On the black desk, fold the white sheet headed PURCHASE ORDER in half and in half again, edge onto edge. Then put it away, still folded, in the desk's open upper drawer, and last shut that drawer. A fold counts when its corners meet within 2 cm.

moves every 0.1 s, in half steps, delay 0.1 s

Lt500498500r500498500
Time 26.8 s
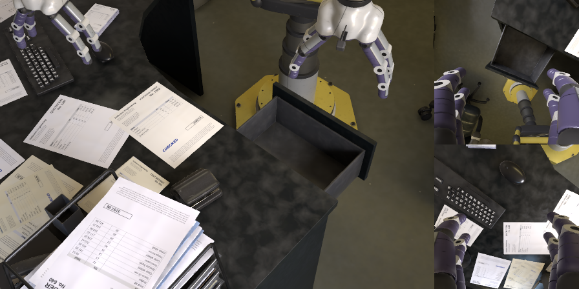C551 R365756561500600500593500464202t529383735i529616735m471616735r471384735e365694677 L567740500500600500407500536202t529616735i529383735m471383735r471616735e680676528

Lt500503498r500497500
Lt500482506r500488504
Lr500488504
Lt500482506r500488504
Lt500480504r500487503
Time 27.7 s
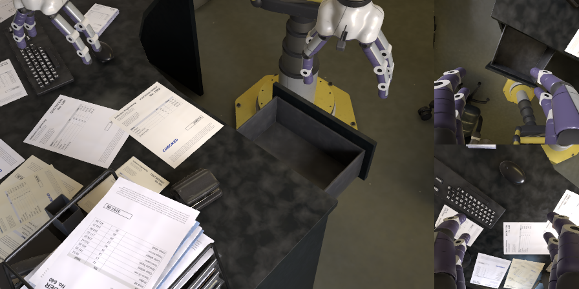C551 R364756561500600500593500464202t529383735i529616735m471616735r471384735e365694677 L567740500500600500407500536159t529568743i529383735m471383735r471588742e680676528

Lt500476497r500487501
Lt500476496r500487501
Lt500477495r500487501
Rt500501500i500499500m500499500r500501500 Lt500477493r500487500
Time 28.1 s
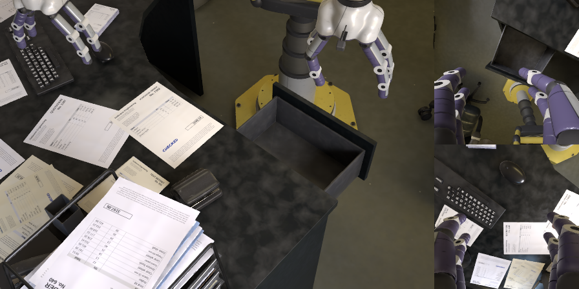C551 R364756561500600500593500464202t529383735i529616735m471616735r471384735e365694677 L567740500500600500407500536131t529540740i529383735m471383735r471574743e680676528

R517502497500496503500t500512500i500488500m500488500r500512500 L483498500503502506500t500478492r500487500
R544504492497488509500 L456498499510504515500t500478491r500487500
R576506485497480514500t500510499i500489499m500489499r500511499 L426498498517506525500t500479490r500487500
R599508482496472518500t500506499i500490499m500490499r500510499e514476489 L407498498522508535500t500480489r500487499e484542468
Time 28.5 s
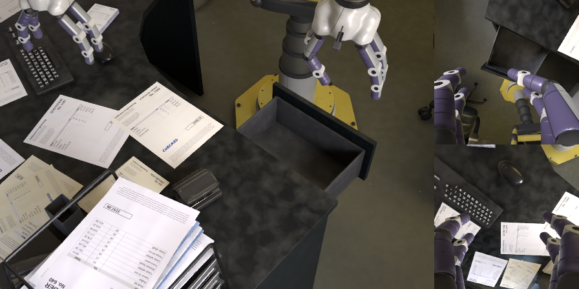C551 R372757560495600499596505471182t529396735i529603735m471603735r471396735e366693676 L559739500491599506408489538098t529507728i529383735m471383735r471556743e678679525

R610510479495468520500t500506500i500489500m500489500r500511500e518468481 L398498496525510541500t500481488r500488499e485550463
R613510482496468518500t500506500i500488500m500488500r500512500e521468479 L398500493525510544500t500482486r500488498e490562459
R611510480495470517500t500507500i500488500m500488500r500513500e521470473 L399502488525510544500t500483486r500488498e488570458
R611512480495468517500t500508500i500488500m500488500r500512500e524470467 L399506488526510545500t500484485r500488498e487578456
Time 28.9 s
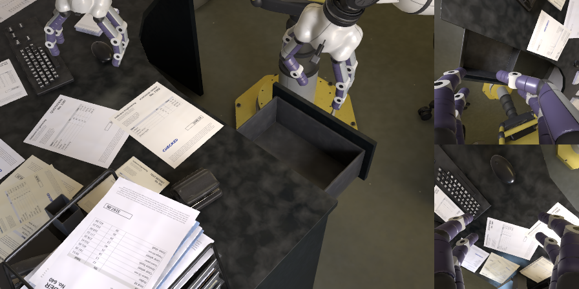C551 R391759556481598494598518490163t529403734i529591735m471591735r471409734e369688673 L539738500470593522416463540076t529485713i529383735m471383735r471543742e674686520

R611510480495468517500t500508500i500488500m500488500r500512500e528466463 L402506486526508545500t500485484r500488498
R611510480496468516500t500509500i500488500m500488500r500513500e532466459 L406508484525508544500t500486484r500488497
R613512482496468516500t500509500i500488500m500488500r500512500e536464454 L406514481526508545500t500488487r500488497
R610514482496468516500t500510500i500488500m500488500r500512500e539464454 L411518480526508545500t500490490r500488497
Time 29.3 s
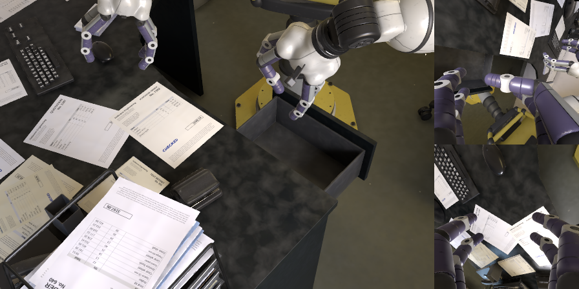C551 R416761551467593485593535513133t529415734i529574734m471574734r471427734e378678662 L516739498447574542436433537055t529464691i529383735m471383735r471526738e665706509

R610512482496468516500t500510500i500488500m500488500r500512500e543464450 L412518478526506545500t500491492r500488496
R610512482495468514500t500510500i500488500m500488500r500512500e549464447 L412522478526506545500t500492493r500488496
R607512482496468516500t500510500i500488500m500488500r500512500e552464444 L412528476526506545500r500489496
R612512483496468516500t500511500i500488500m500488500r500512500e559464440 L411532474526508545500t500498490r500489495
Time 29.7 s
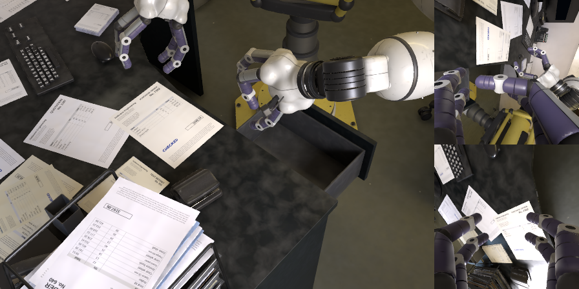C551 R438764547459587474582548531106t529428734i529560734m471560734r471441734e389669650 L498742494433548557460412527044t529453682i529383735m471383735r471512734e655727502

R611512480496468516500t500512500i500488500m500488500r500512500e564466440 L413538477525506541500t500504501r500489495
R609514480496468516500t500512500i500488500m500488500r500512500e570468440 L415546484523504536500t500505503r500489495
R610516482495468517500t500512500i500488500m500488500r500512500e574470438 L419554497517502528500t500505502r500489494
R609518483493468518500t500512500i500488500m500488500r500512500e581472437 L425562508513500518500t500502500r500489494
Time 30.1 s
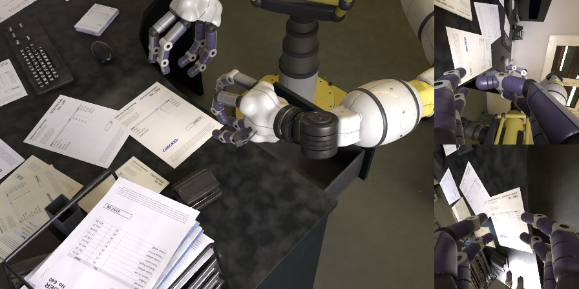C551 R460766542454580462566560546076t529444734i529545735m471545735r471455734e405661636 L481750491429522567483403515048t529457681i529383735m471383735r471498727e638748500

R597532489492472520500t500512500i500495500m500495500r500505500e588474435 L437560519t500500498r500490494
R582550496488478521500t500512500i500495500m500495500r500505500 L448558522t500499497r500490494
R564564503482486521500t500512500i500496500m500496500r500503500 L458548520499496501500r500490494
R541564509480494517500t500501499i500496499m500496499r500504499 L468540516t500499497r500490493
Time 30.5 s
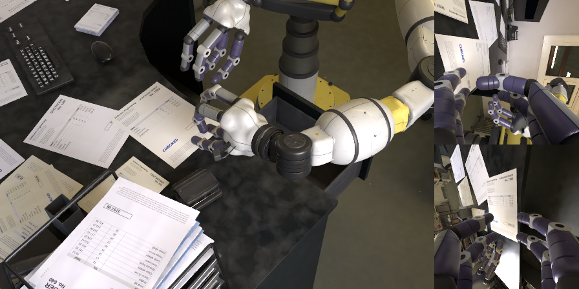C551 R477774540448568449548573549052t529459734i529537734m471537734r471463734e427656621 L470761495428517567487401512048t529457677i529383735m471383735r471486720e629757501

R526558511483496514500t500506498i500486497m500486497r500514497 L478524512t500499497r500491493
R517548508486498511500t500502499i500497499m500497499r500503499e572508450 L490510504t500499497r500491493
R511530506493498507500t500510499i500490498m500490498r500509498e549506470 Lt500499497r500493494
R506512503t500501502i500507502m500507502r500493502 Lt500499497r500495495
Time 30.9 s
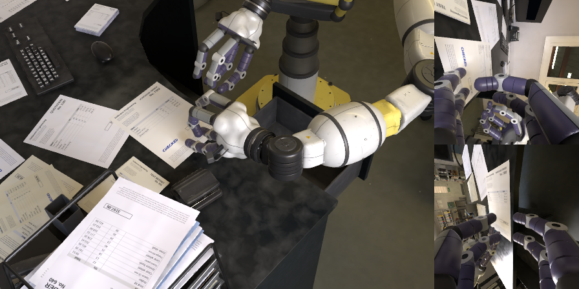C551 R481784542442557441540582541039t529465733i529529733m471529733r471471733e443658610 L467764496428517567488401512046t529455674i529383735m471383735r471475711e628759502

R500502500501500499500t500498501i500503501m500503501r500497501 Lt500499496r500497496
Rt500498501i500507502m500507502r500493502 Lt500500497r500498496
Lt500502500r500498496
L500508500t500503500r500498496
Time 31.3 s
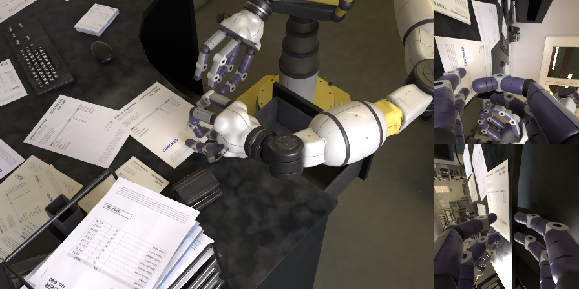C551 R481784542443557441540582541044t529464734i529534734m471534734r471466734e442658610 L467764496427518567487402512046t529455670i529383735m471383735r471471706e628758502

L500516500501500499500r500498496
Ri500501500m500501500 L499524499t500501498r500498496
L499526499t500500497r500498496
L504518507t500499496r500498496
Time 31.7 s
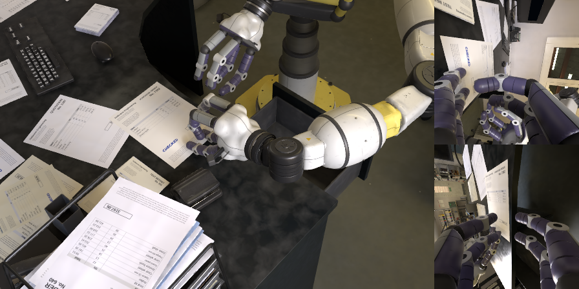C551 R481784542443557441540582541044t529465734i529535735m471535735r471465734e442658610 L467768496427517567487402511047t529457668i529385735m471384735r471469701e628761502

L514510520500502500500t500499496r500499496
L524506532t500499496r500499496
L533506541501502499500t500500497r500499497
R501508501 L534504542501504499500t500500496r500499496e548502497
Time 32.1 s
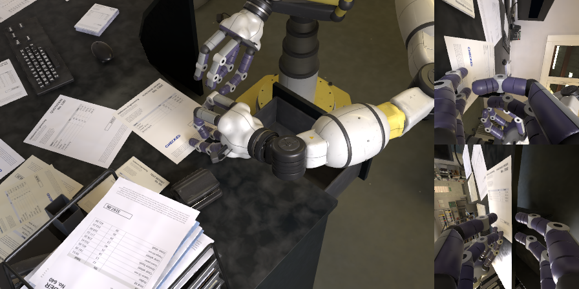C551 R481784542443557441540582541045t529465734i529535735m471535735r471465734e442658610 L470768500428518567487402512044t529456664i529387736m471387736r471468697e632762501

R503522503 L533504541t500500496r500499496e544502498
R504538504 L529504534t500499496r500499496e535502498
R506548503501502499500 L523504528503504500500r500499496
R503550503 L516494518t500499500r500499496
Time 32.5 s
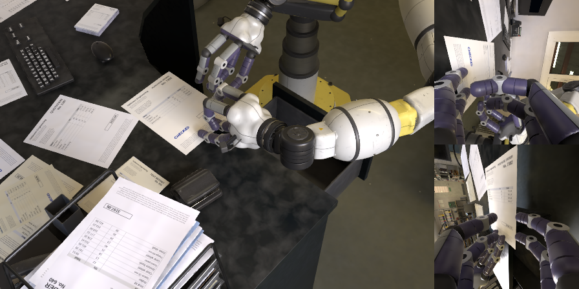C551 R481791543443558442541582541045t529465734i529535735m471535735r471465734e445661605 L477768508429518568487402512043t529456659i529387736m471387736r471466691e643762501

R500546500 L506476508r500499496
R494532494 L486468486t500501498r500499496
R487518487e494508494 L460474458t500503500r500499496
R481512482e487502502 L438496437r500499496
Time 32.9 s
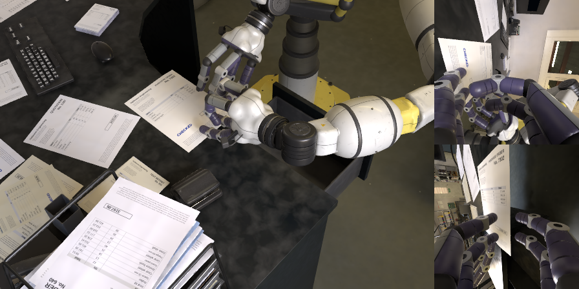C551 R480798541442558442541582541045t529465734i529535735m471535735r471465734e446666600 L474764506429517569487401511047t529457658i529384735m471384735r471465686e639760501

R481506482 L433508434t500502500r500499496
R486500486 L449520453t500501498r500499496
R489500489500498500500 L473532476t500501498r500500496
R493500493 L493530493t500501498r500500496
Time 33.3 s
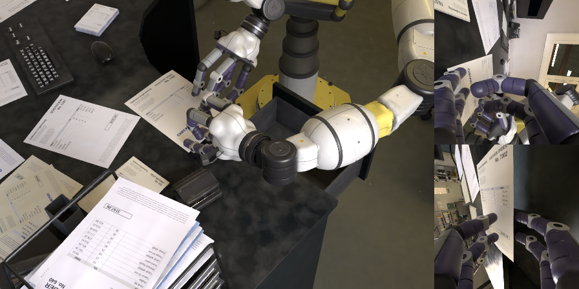C551 R477799538443558442541581541045t529465734i529535735m471535735r471465734e444666601 L465766496431517570487401511049t529459657i529384735m471384735r471464682e622759503

L499516499t500501498r500500497
Lt500500497r500500496
R500500500 L500508500t500500497r500500496
Ri500499500m500499500r500501500 Lt500500497r500500496
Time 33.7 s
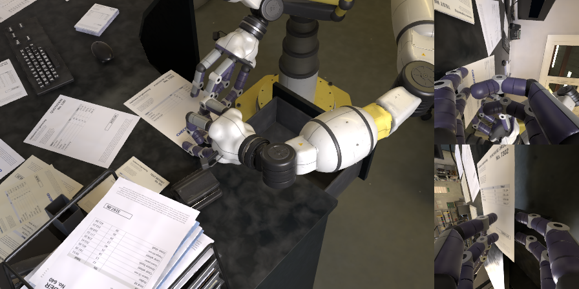C551 R477799538443558442541581541045t529465734i529535735m471535735r471465734e443666601 L465768496430517569487401511046t529459654i529388736m471387736r471464676e621761503

Rt500504500i500495500m500495500r500505500 Lr500500496
Li500494498m500495498r500500496
Rt500504500i500495500m500495500r500505500 Lr500500496
Rt500504500i500495500m500495500r500505500
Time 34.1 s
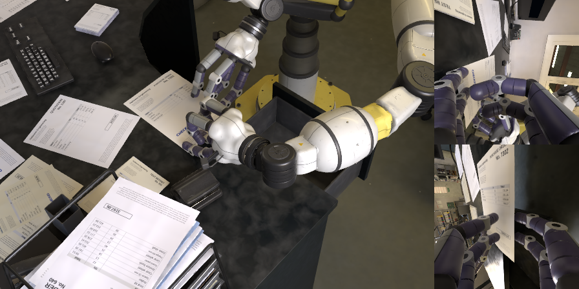C551 R477799538443558442541581541037t529469734i529531735m471531735r471469734e443666601 L465769496430517569487401511045t529459652i529389737m471388736r471464671e622761503

Rt500504500i500495500m500495500r500505500
Rt500504500i500495500m500495500r500505500
Rt500504500i500495500m500495500r500505500 L499506499
Rt500504500i500495500m500495500r500505500
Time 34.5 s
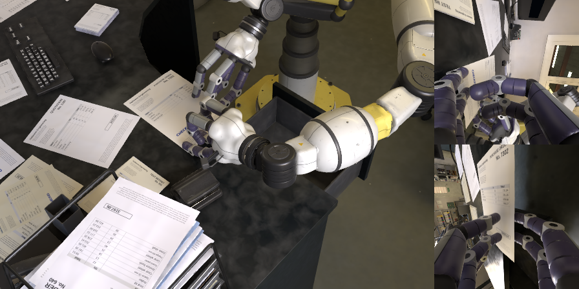C551 R477799538443558442541581541026t529473734i529525735m471525735r471475734e443666601 L465769496430517569487401511045t529459652i529389737m471388736r471464670e622761503

Rt500504500i500495500m500495500r500505500
R500500500t500504500i500495500m500495500r500505500
Rt500504501i500495500m500495500r500505500
Rt500504501i500495500m500495500r500505500
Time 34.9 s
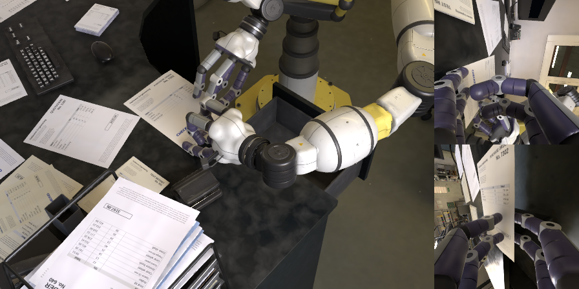C551 R477799538443558442541581541015t529479734i529519735m471519735r471481735e443666601 L465769496430517569487401511045t529459652i529389737m471388736r471464670e622761503

Rt500504500i500495500m500495500r500505500
Rt500506500i500495500m500495500r500505500
Rt500506500i500495500m500495500r500505500
Rt500505500i500495500m500495500r500505500
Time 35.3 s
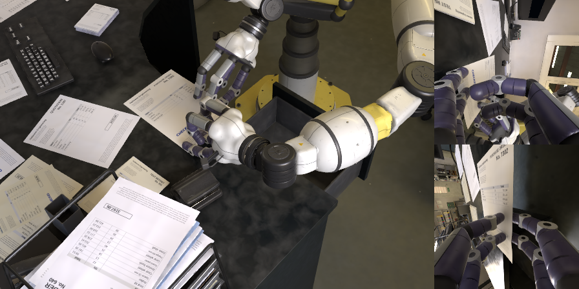C551 R477799538443558442541581541001t529486735i529513735m471513735r471487735e443666601 L465769496430517569487401511045t529459652i529389737m471388736r471464670e622761503

Rt500506500i500495500m500494500r500505500
Rt500506499i500494499m500493499r500507499
Rt500507499i500493499m500497499r500508499
Rt500506497i500492497m500491496r500509496
Rt500511495i500485494m500484493r500515493
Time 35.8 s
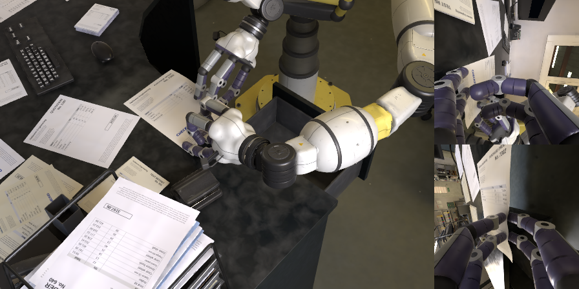C551 R477799538443558442541582541000t529488736i529512736m471514737r471488737e443666601 L465769496430517569487401511045t529459652i529389737m471388736r471464670e622761503

Rt500516493i500479490m500477490r500521490
hold
R500500500
hold
R500498500
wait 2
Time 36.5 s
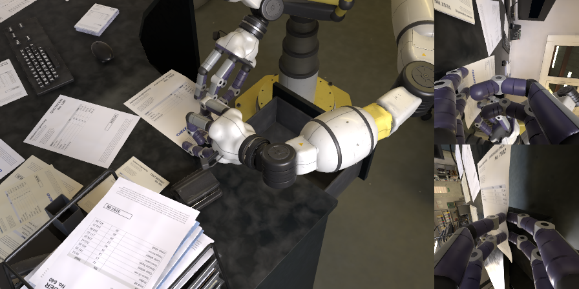C551 R477798538443558442541582541000t529488736i529511736m471513736r471488736e443666601 L465769496430517569487401511045t529459652i529389737m471388736r471464670e622761503

R500500500
hold
R501498501
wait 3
R500500500499500501500
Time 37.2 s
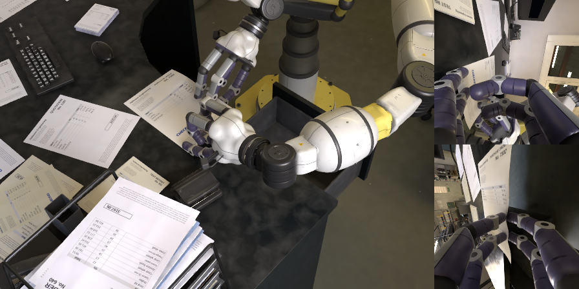C551 R477798538443558442541582541000t529488736i529511736m471513736r471488736e443666601 L465769496430517569487401511045t529459652i529389737m471388736r471464670e622761503

hold
R501498501
hold
hold
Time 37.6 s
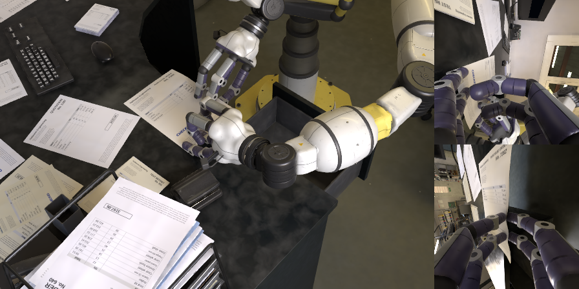C551 R477797538443557441540582541000t529488736i529511736m471513736r471488736e443666601 L464769496430517569487401511045t529459652i529389737m471388736r471464670e622761503

hold
R499490499504500496500
R497474497511500489500
R491464494520500480500 L499506501
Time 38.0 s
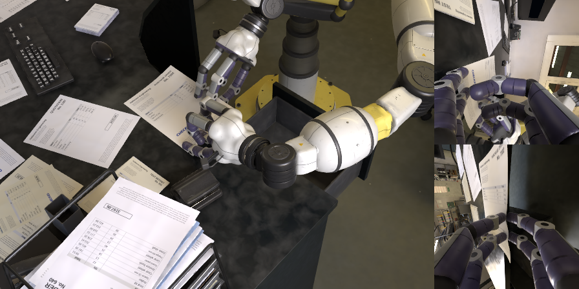C551 R477795538444561443542580543000t529488736i529511736m471513736r471488736e439665604 L465769496430517569487401511045t529459652i529389737m471388736r471464670e622761503

R487460490525500474500e396490572
R486462486528500471500e393502569
R486462483528500471500
R480466480528500471500
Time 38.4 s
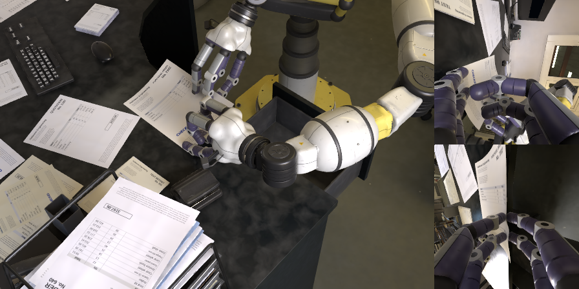C551 R475788536457579457555561557000t529488736i529511736m471513736r471488736e419664617 L464769496429517569487401511046t529459652i529388737m471388736r471464670e622761503

R477470478528500471500 Lr500500496
R476472476528500471500
R476474473527500473500 Lr500500496
R471478472527500473500 Lr500500496
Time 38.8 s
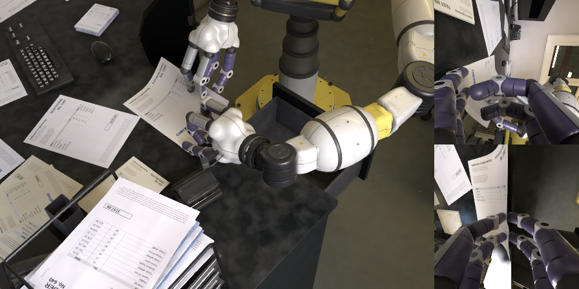C551 R472783533472592472564539566000t529488736i529511736m471513736r471488736e406670622 L464769496429517569487401511046t529459652i529388737m471388736r471464666e622761503

R473480471527500473500m500477490 Lr500500496
R469484469527500473500 Lr500500496
R469486469527502473500
R469490469527502473500
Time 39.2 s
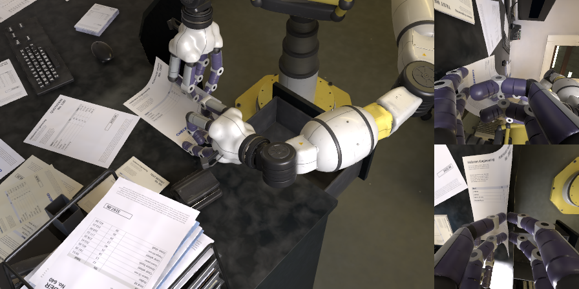C551 R467779528494600494569509571000t529488736i529511736m471513736r471489736e395683622 L464769496430517569487401511046t529459652i529388737m471388736r471464661e622761503

R470494468525500474500
R468498466527500476500
R468500466528500474500
R468504466528500474500
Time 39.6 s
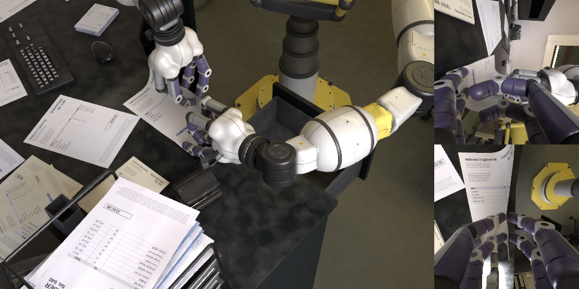C551 R462777522514598513568481571000t529488736i529511736m471513737r471489736e393695615 L464769496430517569487401511045t529459652i529388737m471388736r471464661e622761503

R470508468528500474500e519550449
R468512466529502476500
R466516464529502476500
R460530458522500483500
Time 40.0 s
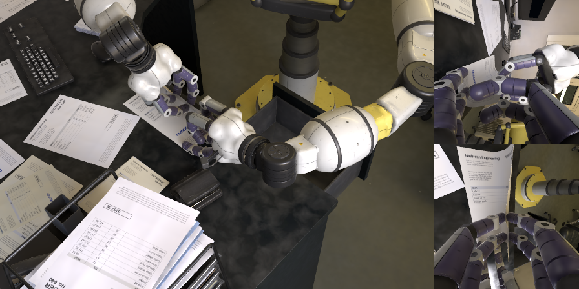C551 R457777517531590530563457565000t529488736i529511736m471513737r471489736e396703607 L464769496430517569487401511045t529459652i529388737m471388736r471464661e622761503

R454546452514498489500
R461556459
R471556472503500503500
R487546485
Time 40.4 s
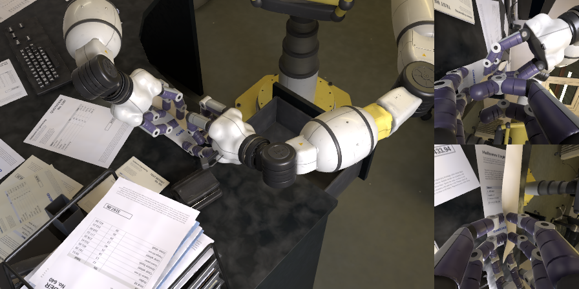C551 R448785509539584538558445561000t529488736i529511736m471513737r471489736e403716595 L464769496430517569487401511045t529459652i529389737m471388736r471464661e622761503

R494536492
R497526497
hold
hold
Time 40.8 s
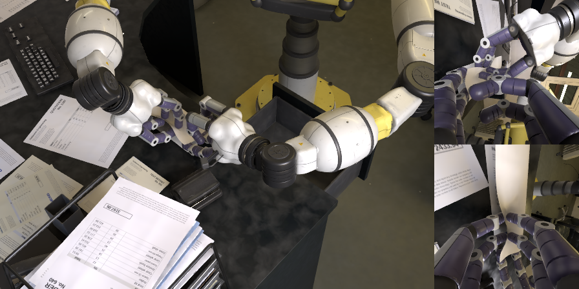C551 R447792508538584538559446560000t529488736i529511736m471513737r471489736e404720593 L464769496430517569487401511045t529459652i529388737m471388736r471464661e622761503

hold
hold
hold
R500502500
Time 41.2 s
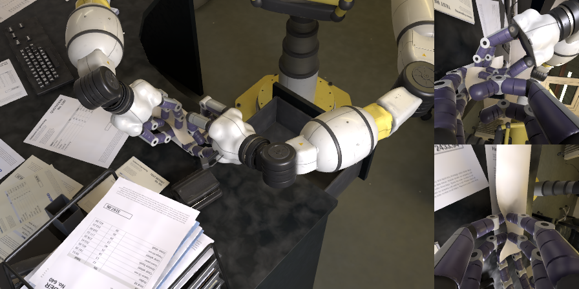C551 R447792508537585538559447561000t529488736i529511736m471513737r471489736e404719593 L464769496430517569487401511045t529459652i529388737m471388736r471464661e622761503

R500508500
R500516500 L500504497
L503494489
L508484477
R500508500 L529478467500496500500r500501496e521480493
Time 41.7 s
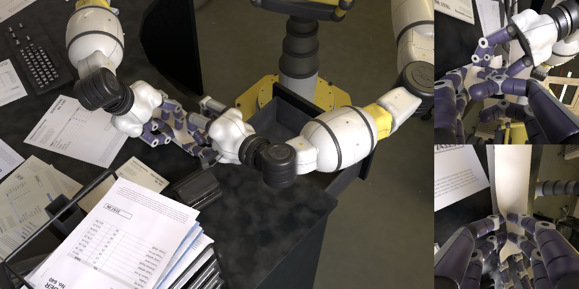C551 R447793507537585538560447561000t529489736i529513736m471513737r471489736e404720593 L465768496430517569487401511047t529459652i529387736m471386735r471464661e622761503

L548476471501492501500
R501508501497500500500 L551474488504484501500
L531484502504486501500r500501498
R500500500500500500500 L489506500499506501500
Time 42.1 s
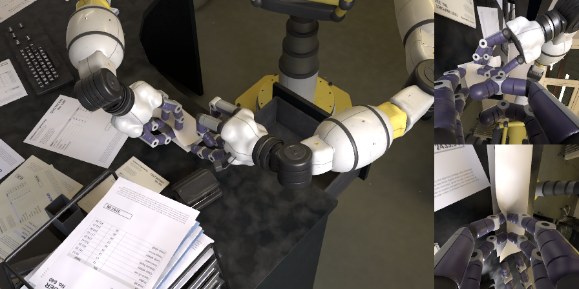C551 R447793507537585538560447561000t529490735i529513736m471513737r471489736e404720593 L472763490426516565487401509051t529459652i529383735m471383734r471465657e632759501

L477514495497512500500
R499502499501500499500
hold
hold
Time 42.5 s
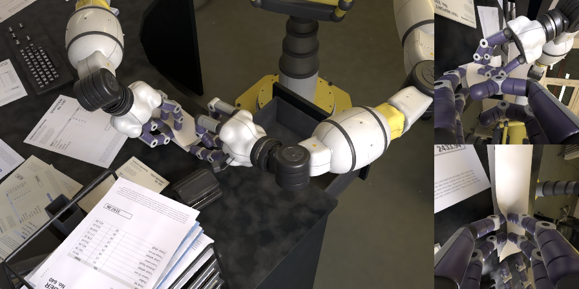C551 R447792507537585538560447560000t529490735i529513736m471513737r471489736e404720593 L471764490427516567488401510051t529459652i529383735m471383734r471466656e628759502

R497504500
R500502500 L506496503503494500500
R500508500499500499500 L521482512506482500500
R500510500 L538472521507472501500
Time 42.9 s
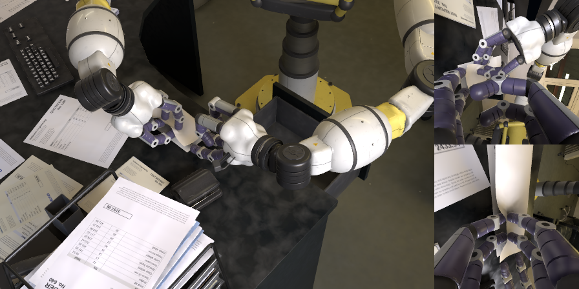C551 R447793507537585538560447560000t529490735i529513736m471513737r471489736e404720593 L471764491426516565487401509051t529459652i529383735m471383734r471466656e634760501

R501510501 L547462529511464503500
L546462533513462504500
R501510501 L533464546513466504500e629494511
L513474552510472504500
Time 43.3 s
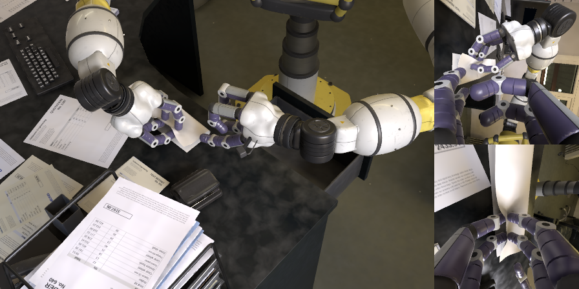C551 R447793507537585538560447561000t529491735i529514736m471514737r471489735e404720593 L478756496412511546487401499051t529459652i529383735m471383734r471466656e664760502

R500510500 L487498560506484503500
L471522556
L476544538
L496556521
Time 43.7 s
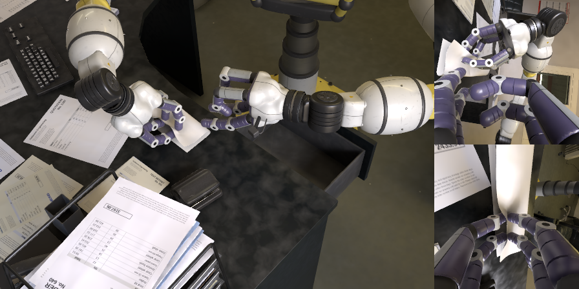C551 R447793507537585538559447561000t530491735i529514736m471514737r471489735e404720593 L475756507407508537489401495051t529459652i529383735m471383734r471466656e667761502

L511552508
L509544508
L506532506
R501510501 L501520501
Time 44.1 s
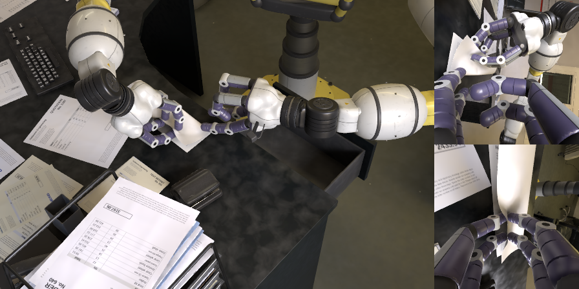C551 R447793507537585538559447561000t530491735i529514736m471514737r471489735e404720593 L477766509408508537489401494051t529459652i529383735m471383734r471466656e669768504

L500494500
L493470504e496472496
L466466526e474468492
L444482546e455476489
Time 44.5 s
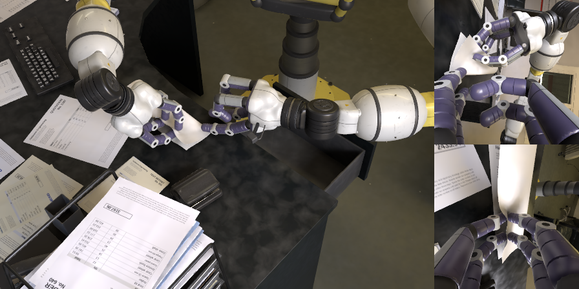C551 R447793507537585538559447561000t529491735i529514736m471514737r471489735e404720593 L476764510408507537490401494051t529459652i529383735m471383734r471466656e667764503

L452516543501500499500e466502495
L482534524e489518500
L501532507e504522504
L501522501e503514503
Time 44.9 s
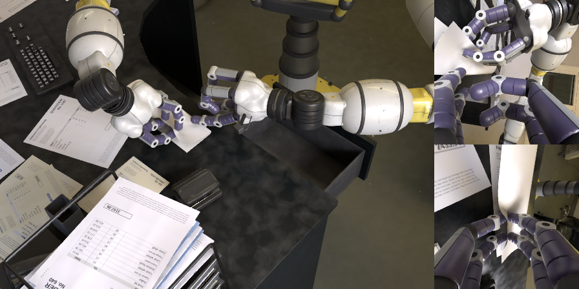C551 R447793507537585538559447561000t530491735i529514736m471514737r471489735e404720593 L469766517408508538489401494051t529459652i529383735m471383734r471466656e663766502

L500492500e499492499
L493470504e493478496
L466468526e470474493
L444484546e449478492
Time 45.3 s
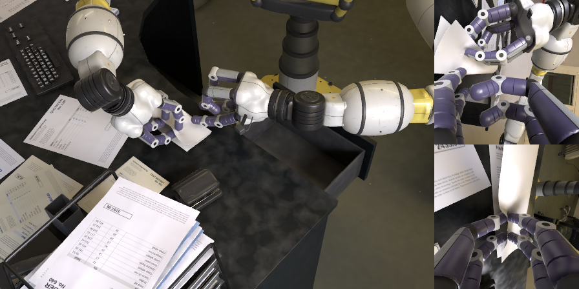C551 R447793507537585538559447561000t530491735i529514736m471514737r471489735e404720593 L468764518408508537489401494051t529459652i529383735m471383734r471466656e661763502

L451514544e458500495
L482532521e486520500
L501536504e503526503
L501520501e503516503
